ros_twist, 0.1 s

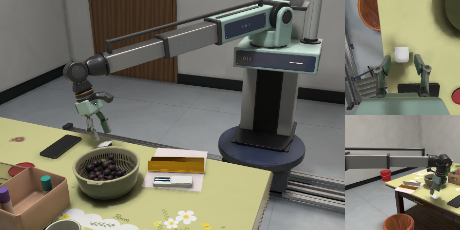R 761 -432 53, 0 32 -95, 100 0 0, 58. Camera 1691 247 637, -83 -36 -42, -39 92 -2

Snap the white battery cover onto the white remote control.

twist: {linear: {x: 0.001, y: 0.000, z: -0.051}, angular: {x: 0.00, y: 0.00, z: 0.00}}
gripper: {position: 0.058}
